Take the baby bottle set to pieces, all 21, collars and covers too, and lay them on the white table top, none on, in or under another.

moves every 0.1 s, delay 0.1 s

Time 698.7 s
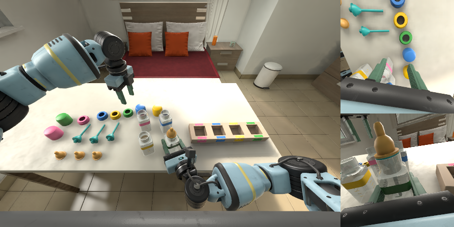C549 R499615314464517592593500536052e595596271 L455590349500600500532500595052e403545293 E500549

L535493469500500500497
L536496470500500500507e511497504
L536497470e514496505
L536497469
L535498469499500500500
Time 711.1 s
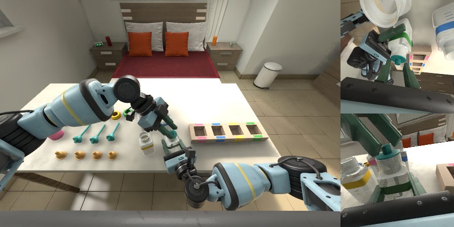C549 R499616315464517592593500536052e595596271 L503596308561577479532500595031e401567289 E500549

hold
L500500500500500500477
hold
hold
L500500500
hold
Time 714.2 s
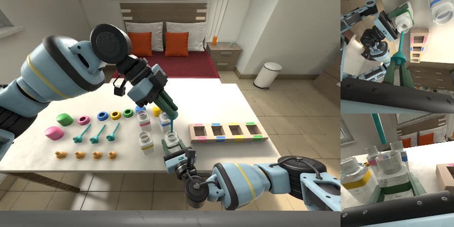C549 R499616315464517592593500536052e595596272 L503566308561577479532500595013e403552293 E500549

hold
L500500500
R500500500500500500521 L498501500501501500500
L484502501505504503500e490494496
L469504503509508506500e483490493
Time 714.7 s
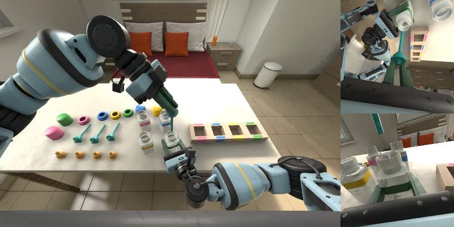C549 R499616315464517592593500536055e595596272 L503564308561577479533499594013e403551293 E500549

L462504504512510508500
L462504504512510508500
L463504504512510508500
R501500498 L462505504512511509500
R504499490 L462505504512511509500
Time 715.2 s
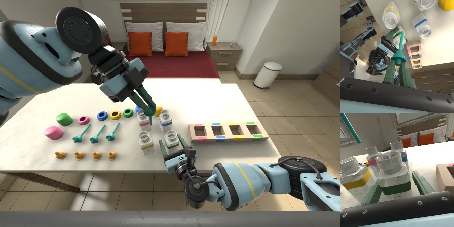C549 R499615315464517592593500536073e595596272 L484566310547587487549486586013e393547288 E500549

R508499480 L463505505512510508500
R510499475 L465508504512510508500
R510498475 L467511504512510508500
R510498476 L472513504511510508500
R509498476e506503491 L477513505511510509500
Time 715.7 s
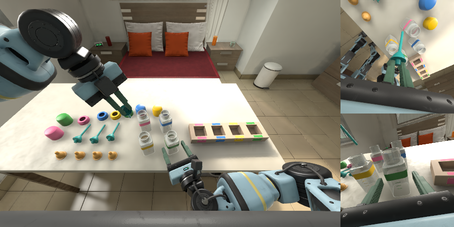C549 R503615305464517592593500536073e599598267 L465570313532595501567476570013e382546281 E500549

R510498475e506503491 L480514505512511509500
R510498476e506504490 L481515504512511508500
R509499476e506506489 L481517504512510508500
R509499478e505505489 L482518505512510508500
R506499486 L485519505512510508500
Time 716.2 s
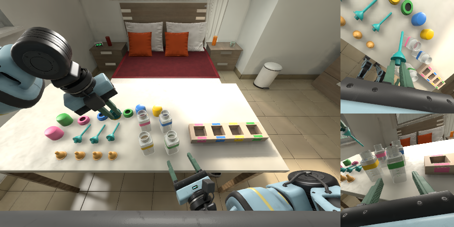C549 R508614291464517592593500536073e602601262 L453578315519597517583475549013e376548275 E500549

L487520504512510508500
L488521504512510508500
L490522504512510507500
L492524503512510507500e492507488
L494526503512510508500e493507489
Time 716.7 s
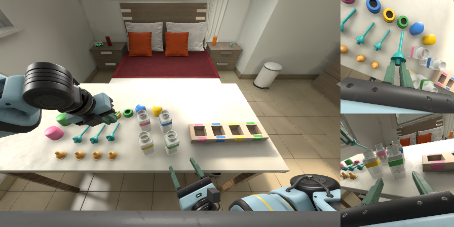C549 R510614288464517592593500536073e603602260 L446590318511593536594479527013e371552268 E500549

L497526503512511508500
L498527502512511508500
L499528501512510508500
L500527502512510508500
L500527502512510507500
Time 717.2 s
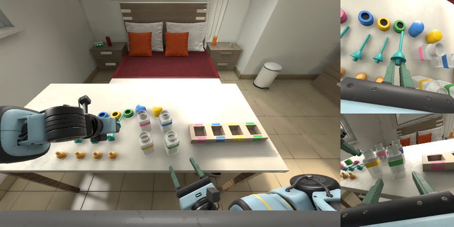C549 R510614288464517592593500536073e603602260 L444605319506584554599490504013e368558263 E500549

L500527502511509507500
L500528501507506504500
L501528500e502512499
L500524500501500500500e502509501
R500500500 L500518500e503507501
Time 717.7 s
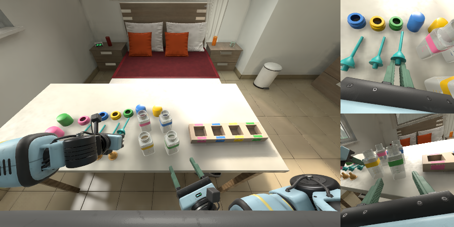C549 R510614288464517592593500536073e603602260 L445619320507575565600500490013e368566260 E500549

L500509500
L501503500
hold
hold
L499500500
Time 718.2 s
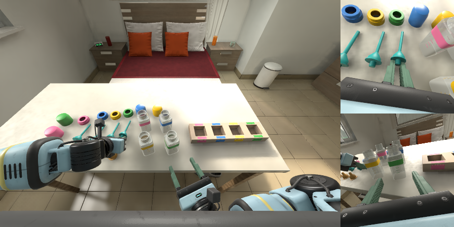C549 R510614288464517592593500536073e603602260 L445624320507575566600500490013e369568260 E500549

L499501500
hold
L500502499
L500502499
L500502500
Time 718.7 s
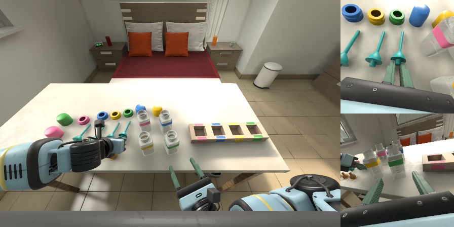C549 R510613288464517592593500536073e603602260 L445625319507575566600500490013e369568260 E500549

L500502500
L500502500
L500502500
L500500500
hold
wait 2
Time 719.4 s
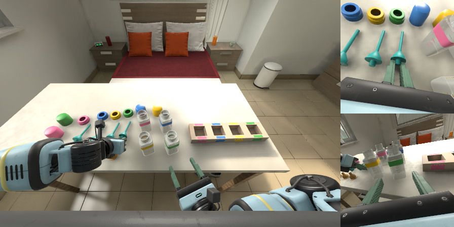C549 R510613288464517592593500536073e603602260 L445625320507575566600500490013e369568260 E500549

hold
hold
L500500500500500500515
L500500500500500500507
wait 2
L500500500500500500508
hold
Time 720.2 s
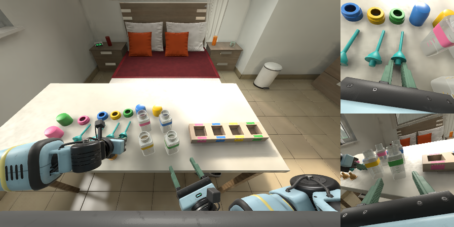C549 R510613288464517592593500536073e603602260 L445625320507575566600500490020e369568260 E500549

hold
hold
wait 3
L500495499
L500489498
L500485498
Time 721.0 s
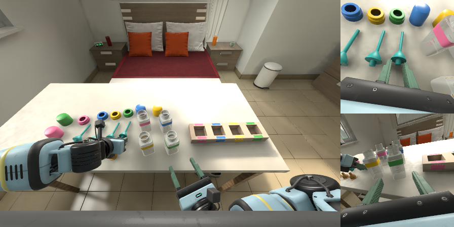C549 R510614288464517592593500536073e603602260 L445625319507575566600500490028e369568260 E500549

L500485498500500500504
L500484498498500500500
L500482497497499501500
L499478497494498501500
L498473496489497501517
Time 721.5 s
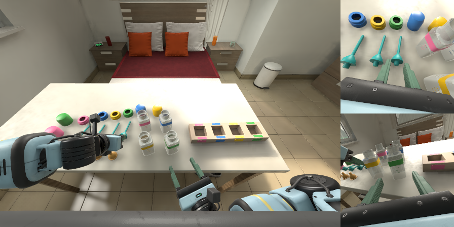C549 R510613288464517592593500536073e603602260 L445616318506576564600500491032e368564260 E500549

L496469492486497501500e501477510
L494467487484497501516
L491467484483498500500
L490466482483498500514
L490466481483498501500
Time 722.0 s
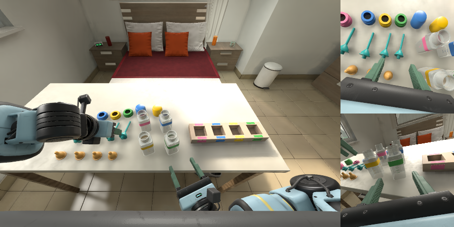C549 R510613288464517592593500536073e603602260 L442599313502590543600500496062e368553264 E500549

L491466481483498501515
L491466481483499500500
L491467482483499500500e501482502
L493477488488499500500
L497491495
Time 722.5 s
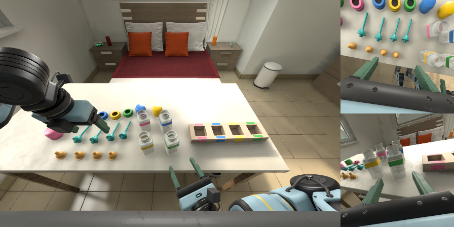C549 R510613288464517592593500536073e603602260 L437581302501599514600500498090e367544264 E500549

hold
hold
hold
hold
hold
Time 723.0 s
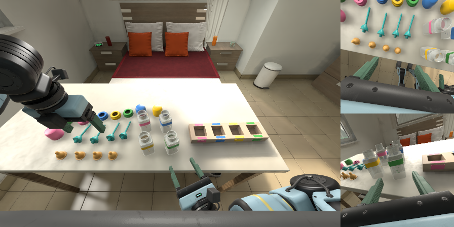C549 R510614288464517592593500536073e603602260 L436579301501599510600500499090e368543264 E500549

hold
hold
hold
hold
hold
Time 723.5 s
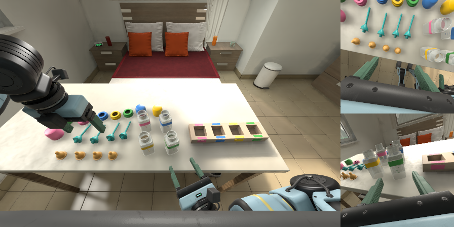C549 R510614288464517592593500536073e603602260 L436579301501599510600500499090e368543264 E500549

done
